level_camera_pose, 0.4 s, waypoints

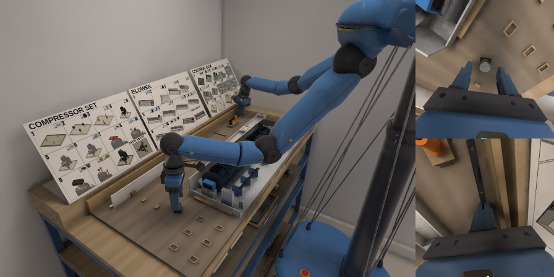R 197 637 1568, -13 98 11, -76 -17 63, 3. L -119 605 702, 0 100 0, -8 0 -100, 55. Base. Camera 666, -1 46 89, 100 2 0
R549659642487598511424483563003 L470651425500600500492500400055 B500500500

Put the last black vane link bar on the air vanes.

R549659642487598511424483563000 L470657425500600500492500400039
